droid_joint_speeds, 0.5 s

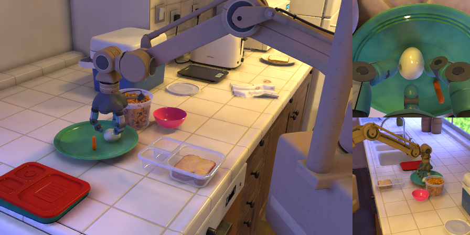R joints -51 72 121 0 90 -97, 495 570 60, 0 0 -100, -85 53 0, 41, tips 0 -31 119, 26 15 119, -27 15 119. Torso joints 255. Camera -606 720 602, 86 -29 -42, -30 -95 4

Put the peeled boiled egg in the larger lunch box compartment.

[0.00, 0.08, 0.05, 0.00, 0.00, 0.03, 0.56, 0.000, -0.009, 0.000, 0.007, 0.004, 0.000, -0.008, 0.004, 0.000, 0.000]
